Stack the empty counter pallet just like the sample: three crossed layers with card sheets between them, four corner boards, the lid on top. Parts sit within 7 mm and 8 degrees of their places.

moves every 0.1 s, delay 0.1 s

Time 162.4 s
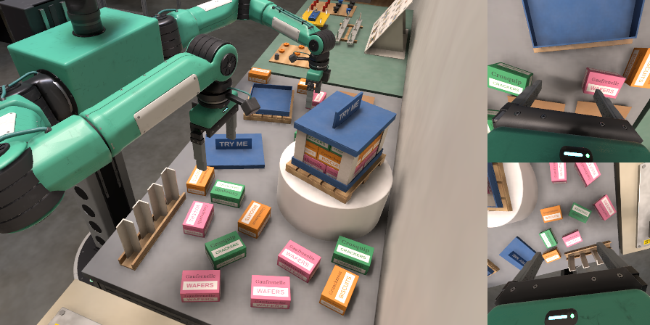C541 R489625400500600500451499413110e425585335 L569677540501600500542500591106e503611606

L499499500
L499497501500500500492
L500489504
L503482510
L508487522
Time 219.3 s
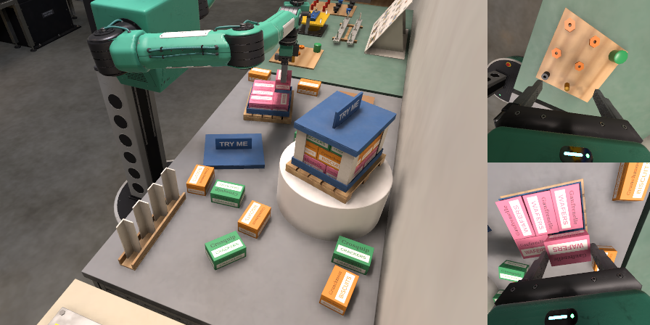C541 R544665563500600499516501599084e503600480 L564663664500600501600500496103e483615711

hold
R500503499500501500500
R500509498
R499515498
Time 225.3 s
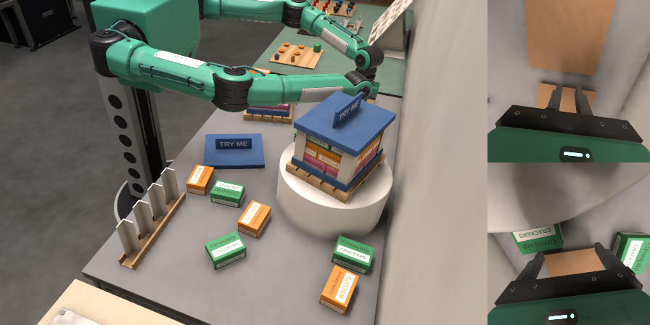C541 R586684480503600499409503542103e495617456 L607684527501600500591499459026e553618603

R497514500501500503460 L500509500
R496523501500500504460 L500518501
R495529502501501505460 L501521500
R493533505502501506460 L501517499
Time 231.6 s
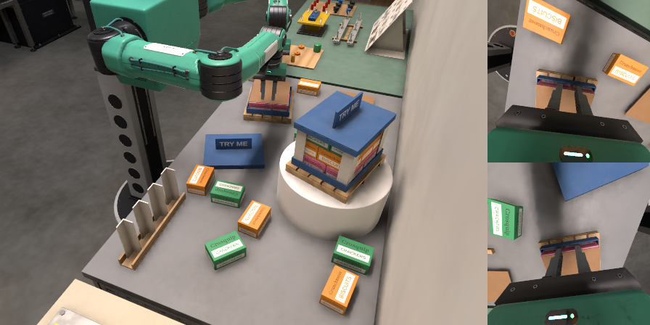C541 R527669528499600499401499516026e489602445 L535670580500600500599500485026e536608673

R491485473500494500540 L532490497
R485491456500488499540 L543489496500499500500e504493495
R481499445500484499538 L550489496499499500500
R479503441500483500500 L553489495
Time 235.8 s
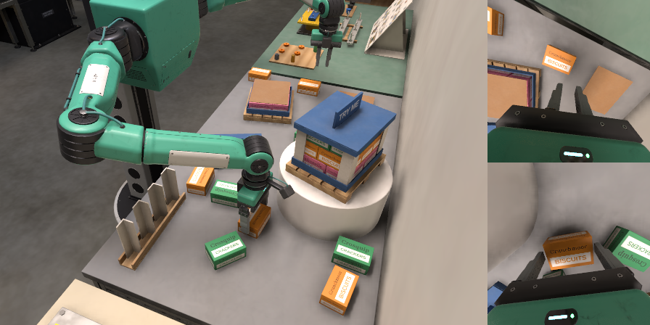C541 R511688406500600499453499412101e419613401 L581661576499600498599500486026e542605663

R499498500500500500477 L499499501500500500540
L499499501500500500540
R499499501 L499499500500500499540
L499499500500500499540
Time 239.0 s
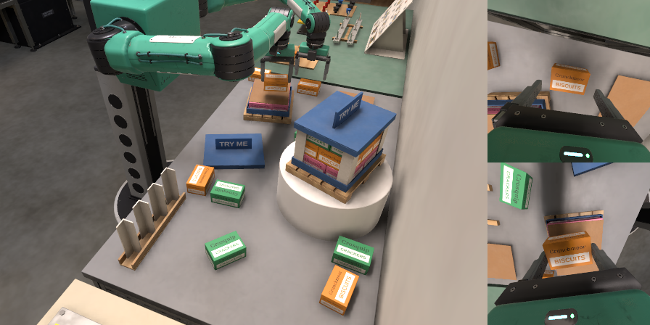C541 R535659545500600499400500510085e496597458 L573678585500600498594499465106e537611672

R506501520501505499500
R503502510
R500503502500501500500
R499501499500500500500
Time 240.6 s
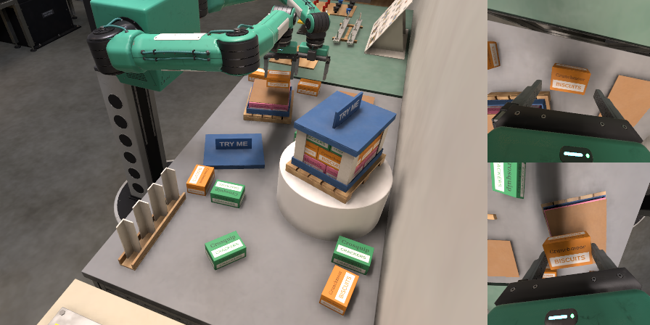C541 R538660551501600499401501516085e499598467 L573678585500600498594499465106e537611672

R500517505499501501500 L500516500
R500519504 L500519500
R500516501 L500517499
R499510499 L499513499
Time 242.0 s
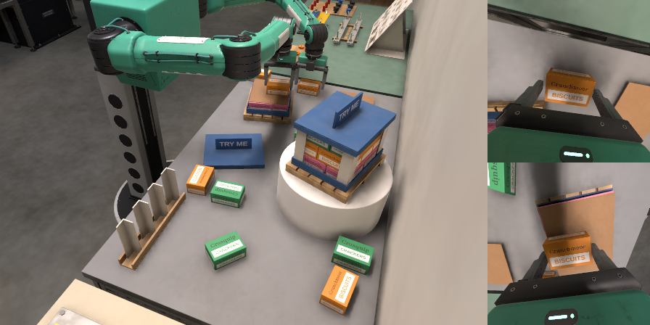C541 R538670553500600498401500517085e501603470 L573689585500600498593499465098e537615671

R499499500
R498493496 L499491500
R497484489500499500500 L498477500500500500491
R495483475500494500500 L495463496500499500500e501486500
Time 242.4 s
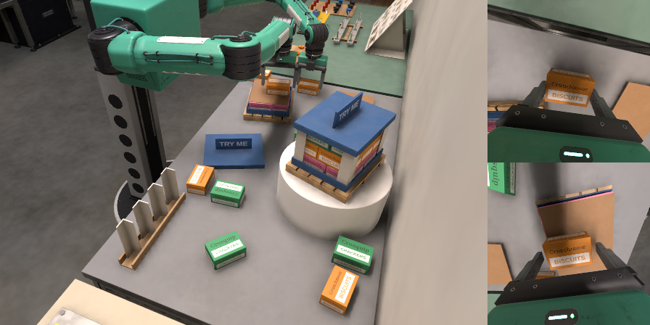C541 R538669553500600498401500517107e500602469 L574687585500600498594499465085e537615671

R492490459500487499500 L492452491500497500500e502482497
R488498447500483500500 L486450483501496500500e506481490
R485503443500481500500 L478455473501496500500
R480504445500480500500 L472465465501496500500
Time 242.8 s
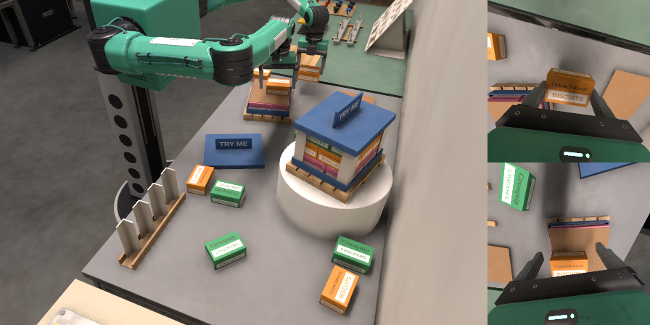C541 R535665537500600498400500500107e494600454 L570669581500600498595499468084e538608670

R474504447500480500500e468501454 L467475460500495500500
R471504449500480500500 L464484457500495500500
R468503450500480500500 L463491455500495501500
R466504451499481501500 L464495456500496501500e517494457
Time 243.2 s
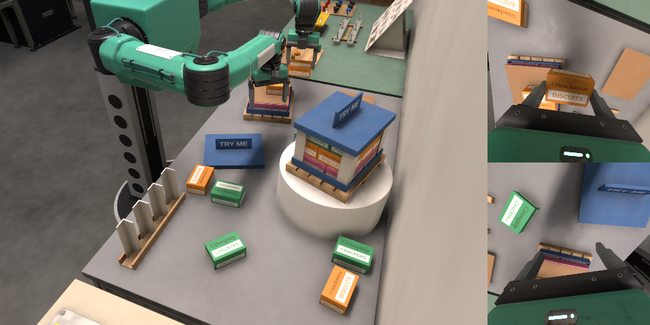C541 R524667513501600499405501469107e479601433 L557657564501600498597499475084e544603658

R466505452499481501500 L466496458500496500500e514492457
R465504453500480501500 L470497463500496500500
R463504453500480501500e446503466 L474498469500497500500
R463503454499481500500 L479499476500498500500
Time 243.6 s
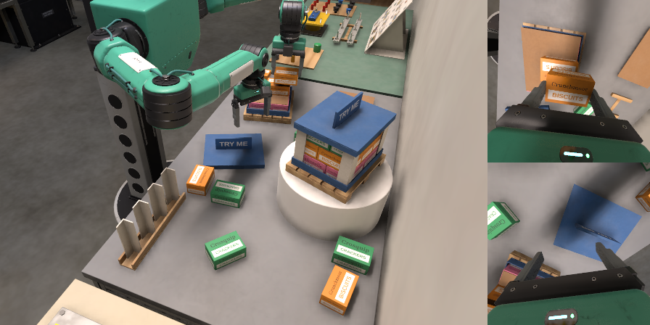C541 R509669492500600499418500442107e458603415 L542656546500600499598500482084e550600640

R463504455499481500500 L484503482500498500500
R463504455499480501500 L490504489
R464504455499480501500 L496503495
R465504458500481500500 L499502500
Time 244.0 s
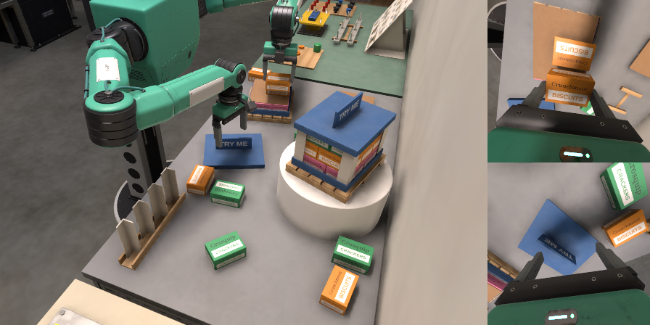C541 R493671471501600499439499421107e431605403 L535657537500600499599500485084e552599630

R467504461500483500500e438505493
R471504465499485501500e449503498
R476504470499486501500e456504500
R481506477499489500500e466505502 L500500501
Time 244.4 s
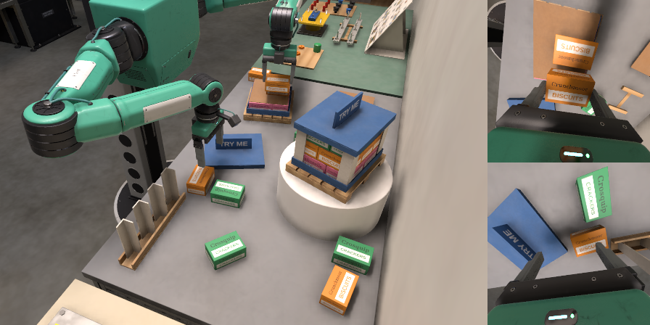C541 R478673454501600499462500407107e403608400 L535658537500600499599500485084e552600630

R486507484499493500500
R491507491
R497505496500499500500
R499503500
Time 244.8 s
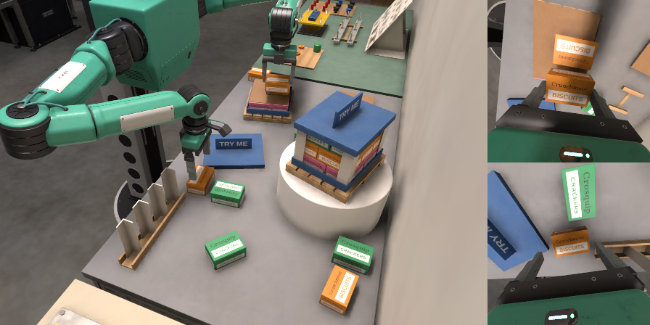C541 R472677446500600499473499404107e391610401 L535658537500600499599500485084e552600630

hold
hold
hold
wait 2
R501498503 L500499503
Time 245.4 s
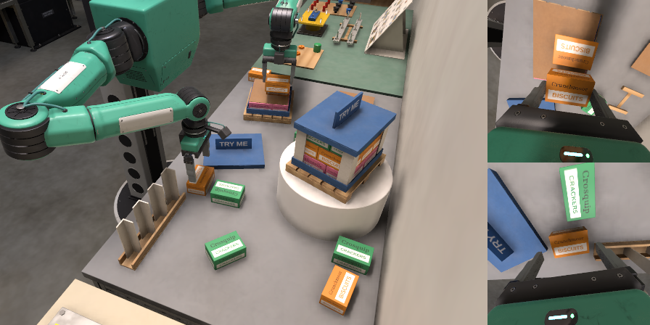C541 R471678445500600499474499404107e391610401 L535658537500600499599500485084e552600630

hold
hold
hold
R499508499500500500495 L500503502499500500500
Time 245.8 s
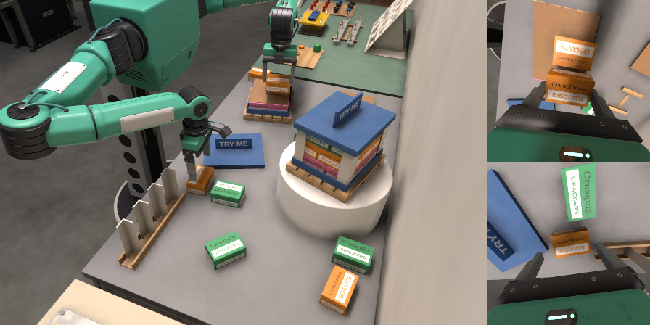C541 R472678446500600499474499404107e391610401 L535658537500600499599500484084e552600630

R499516498 L501508502498500500500
R499518499499500501500 L501518502
R499517501 L500525502
R500514501500500500500 L499522501
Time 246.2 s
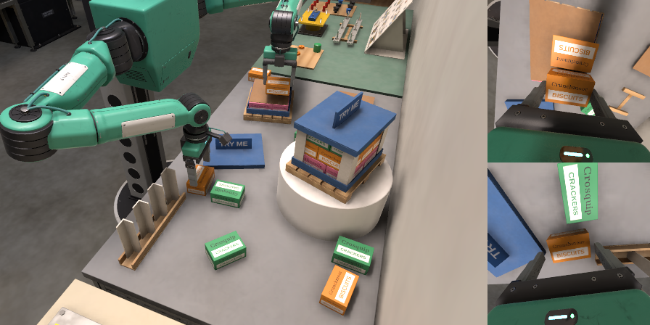C541 R472683445500600499474499404102e392611401 L535662538500600497599500484084e552603631

R500509501 L499515501
R499504501 L499508501
L499505502
hold
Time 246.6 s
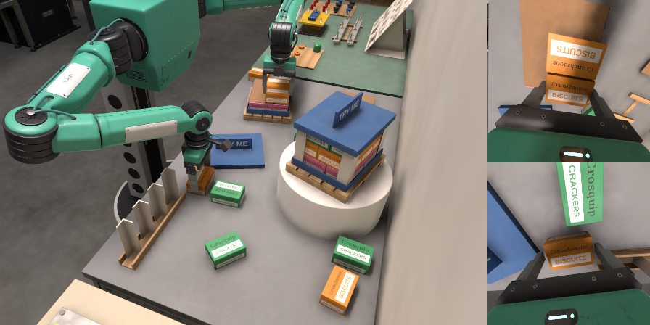C541 R472688445499600499474499404102e393612401 L535670538500600497599500484084e553607631

hold
R500499501500500500477 L500501501500499500519
hold
hold
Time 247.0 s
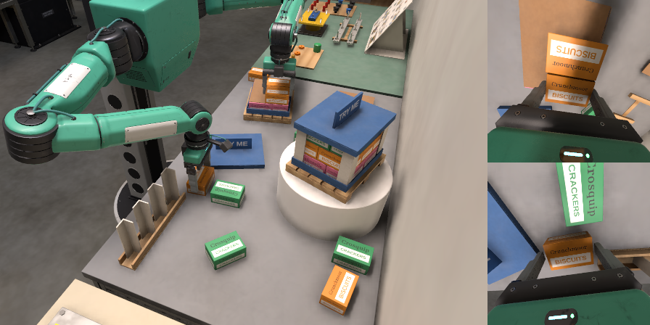C541 R472688445500600499474499404091e393612401 L535670538500600498599499485093e553607631

R499499501
R499497501 L499497502
R500485502500500500492 L501487506e499492507
R502471506 L505478512e497487513
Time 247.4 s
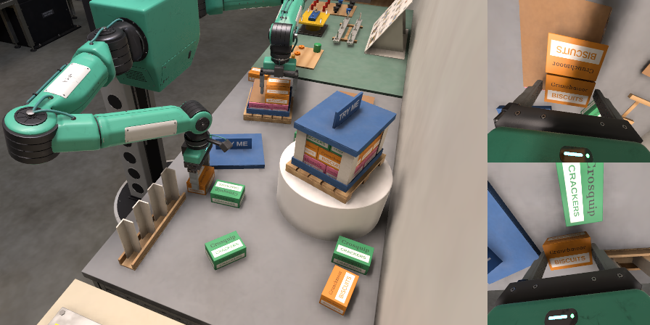C541 R472687445499600499474499404085e393612401 L535670538500600498599500485103e553607631

R507464519499499500500 L511479527e493489528
R513464533 L517486541
R519470544500498500500e551485499 L523493549
R521478551e562485503 L524497552
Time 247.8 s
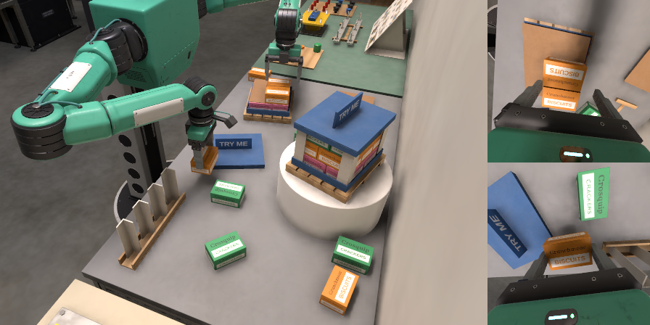C541 R476672455500600498475498403085e400609400 L542662551500600497599499485103e550603643

R522484553500498500500e569486508 L523498551501500500500
R522488553e570488513 L521499548
R522489553501499500500e569490519 L519499543
R522490554501498500500e567489524 L517499538
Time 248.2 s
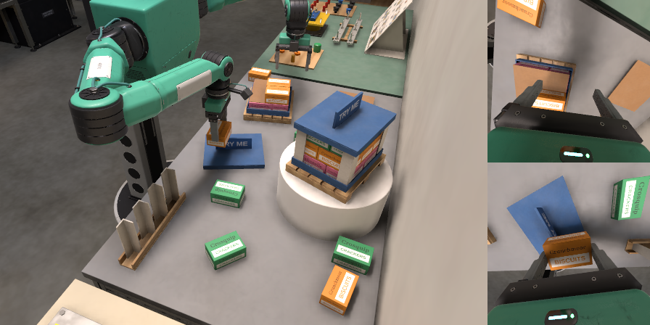C541 R487666478500600498477498403085e429602403 L552662573500600498599500485103e541604665

R522490554e565490530 L514500531
R523490553501498500500e561492535 L510500525
R523489553e557492539 L505499514
R522490553500499499500e553492542 L501499504
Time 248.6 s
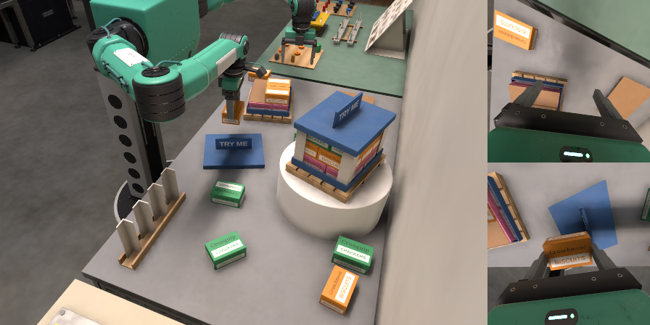C541 R498662502499600499480498402085e458598416 L559662586500600498599500485103e533605676

R523490553500498499500e548492543 L499499499501500499500
R522490552e543494546
R521491549501499500500e536496543
R519492546501498499500e530497541
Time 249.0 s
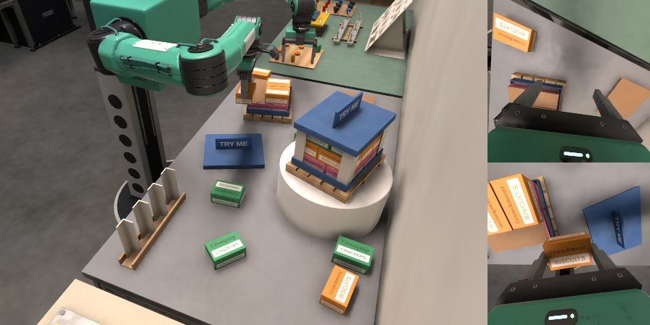C541 R508658525499600498482498402085e480594435 L559662586501600499599499485103e533605677

R516493539
R513495532
R511498524
R507501518501499500500
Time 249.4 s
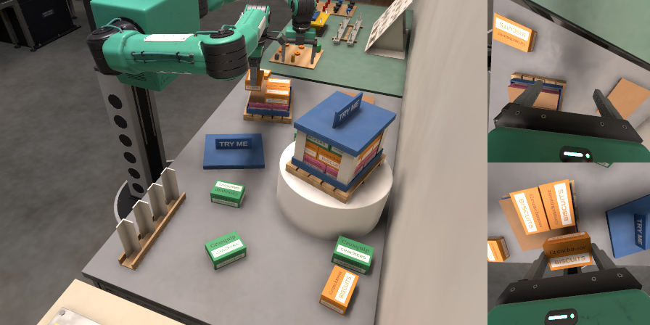C541 R516656542500600498483498401085e491592452 L559662586501600499599499485103e533606677

R503502509
R500502502
R499501499
hold
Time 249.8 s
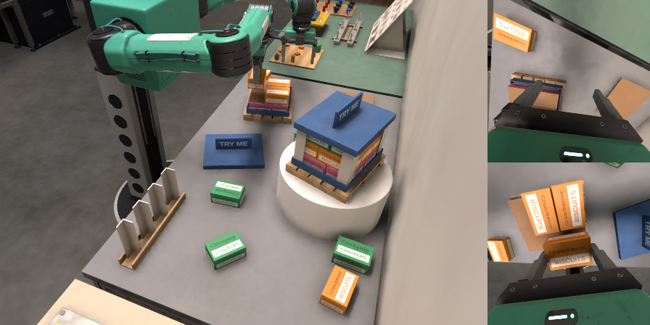C541 R518657546500600499484499401085e494594457 L559662586501600499599499485103e533605677

R499500500
hold
hold
hold
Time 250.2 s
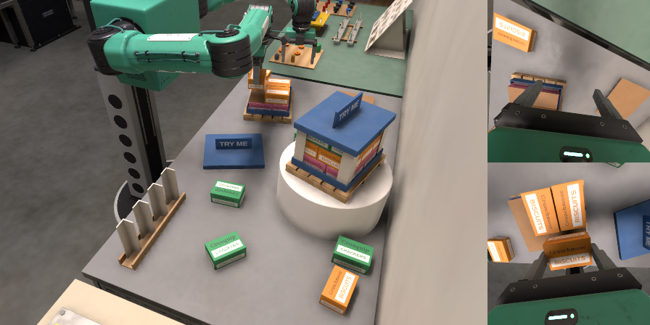C541 R518657546500600499484499401085e494594457 L559662586501600499599499485103e533606677

hold
R498499499
R497499497 L498498498
hold
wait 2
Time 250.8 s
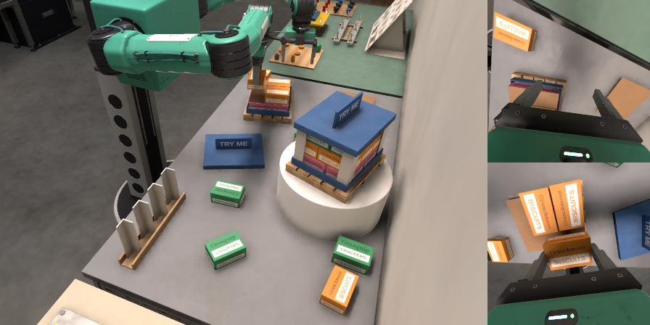C541 R517657545500600499484499401085e494594456 L559662585501600499599499485103e533605676

R499502499
R499506498
R499516498501501500500 L499499499
R499524499
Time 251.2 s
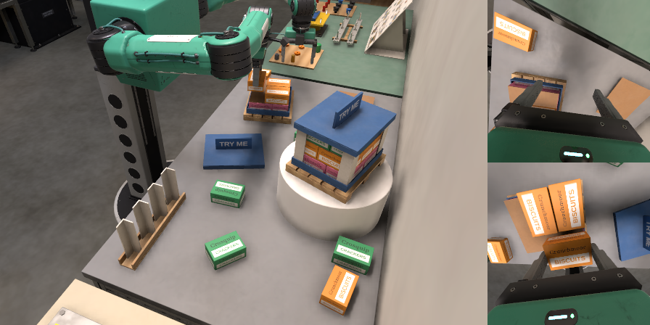C541 R517659545500600499484499401085e494595456 L559662585501600499599499485103e533605676

R501522499
R502515500
R501509500
R500505499
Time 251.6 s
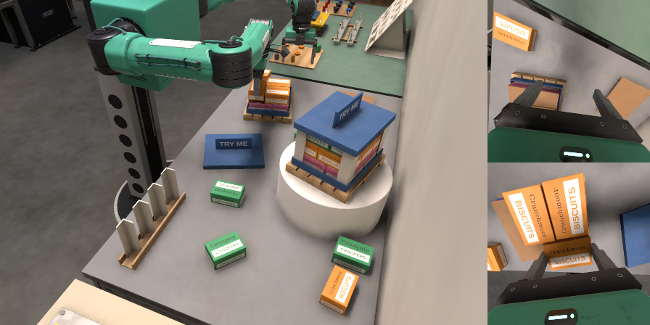C541 R518668544499600500483500401085e495600456 L559662585501600499599499485103e533605676

R500501499
hold
hold
R499499500500500500519
hold
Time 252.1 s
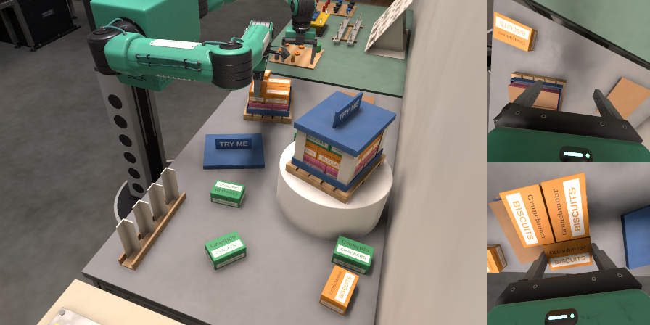C541 R519669544500600500483500401085e495601456 L559662585501600499599499485103e533605676

hold
hold
R499498499
R499489499
R499479499
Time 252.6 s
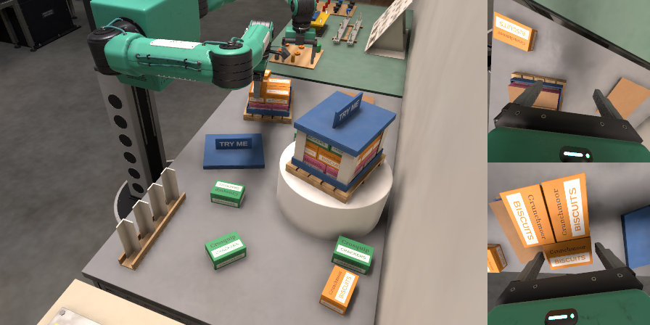C541 R519669544499600500483500401104e495601456 L559662585501600499599499485103e533605676

R498476499e497485498
R498480499
R499488500
R499495500
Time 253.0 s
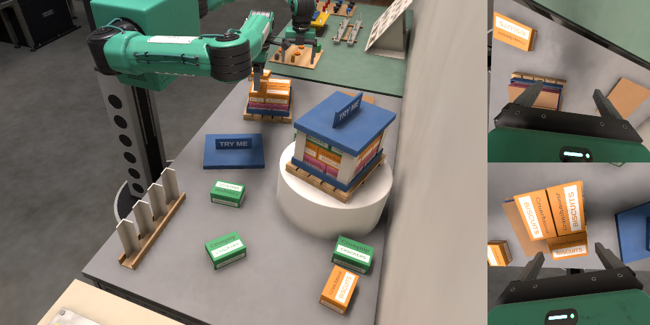C541 R519660544500600500483500401104e494595455 L559662585501600499599499485103e533605676

hold
hold
B500500501
B501496510
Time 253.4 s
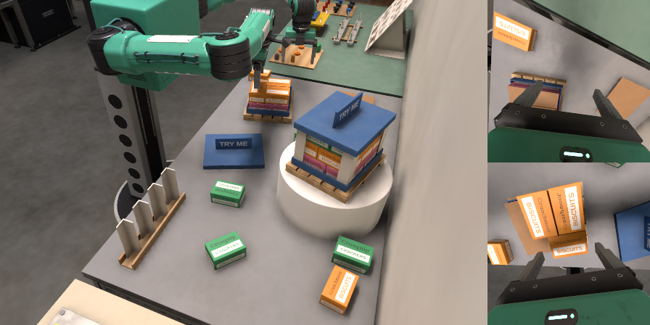C541 R519659544499600500483500401104e494595455 L559662585501600499599499485103e533605676

B502489525
B503481541
B505476553
B506473562
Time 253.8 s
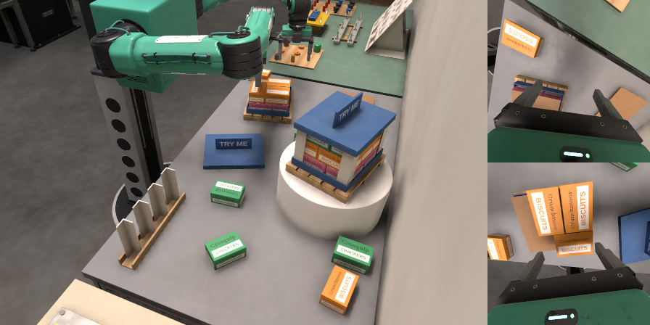C541 R519659548499600500492500400104e500595457 L555662593501600499600499495103e524605680

B506471565
B506472562
B505476554
B503482542
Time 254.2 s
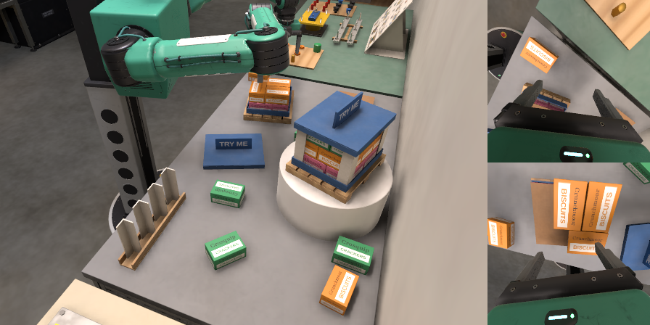C541 R518659556500600500511500401104e518595463 L545662607501600499599499514103e498605687

B502489527
hold
hold
hold
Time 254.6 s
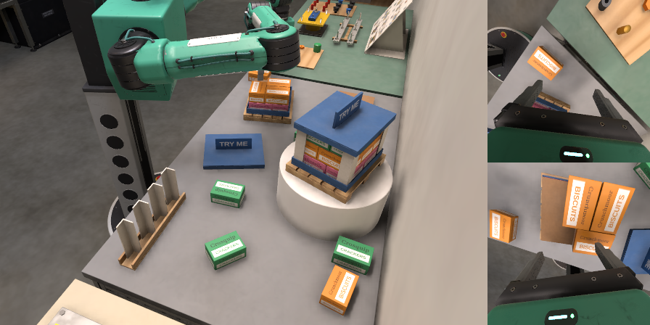C541 R518659559500600499518500402104e525595467 L541662611501600499598499520103e486606688

hold
hold
hold
hold
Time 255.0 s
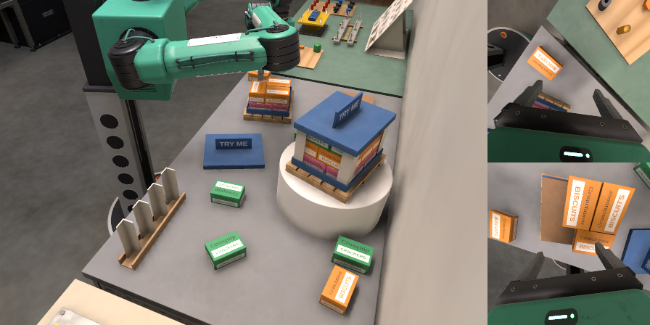C541 R518659559500600500518500402104e525595467 L541662611501600499598499520103e486605688

R498492486 L492495499500502500503
R497485471 L483493499500506500500
R495480457 L473506499500517500500
R495479449 L468522499500528500500
